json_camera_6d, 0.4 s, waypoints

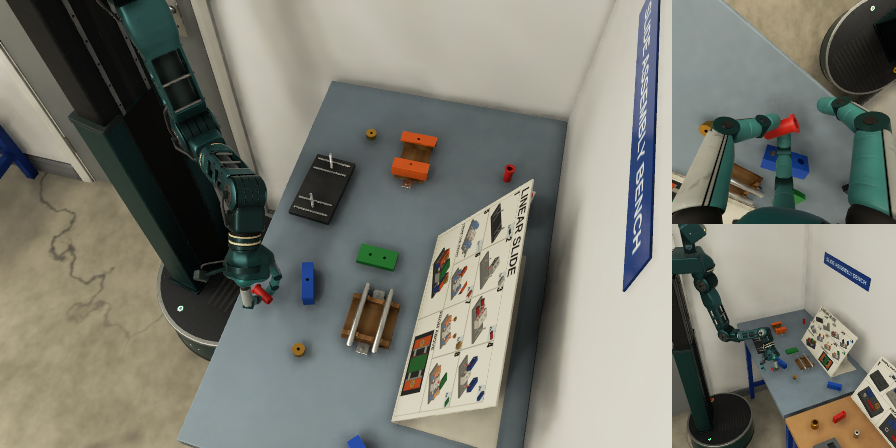R -158 140 1202, 8 60 80, 18 -80 58, 41, tips 0 -14 149, 45 26 153, -17 10 158. Base. Camera 1128, -6 -54 -84
{"arm": {"position": [-0.158, 0.140, 1.202], "rotation": [-0.981, -0.095, 0.167, 0.175, -0.795, 0.580], "gripper": 0.041, "thumb": [0.000, -0.014, 0.149], "index": [0.045, 0.026, 0.153], "middle": [-0.017, 0.010, 0.158]}, "base": [0.000, 0.000, 0.000]}

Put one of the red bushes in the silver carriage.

{"arm": {"position": [-0.158, 0.139, 1.201], "rotation": [-0.878, -0.296, 0.377, 0.471, -0.677, 0.566], "gripper": 0.026, "thumb": [0.000, -0.011, 0.148], "index": [0.045, 0.026, 0.153], "middle": [-0.011, 0.007, 0.154]}, "base": [0.000, 0.000, 0.000]}
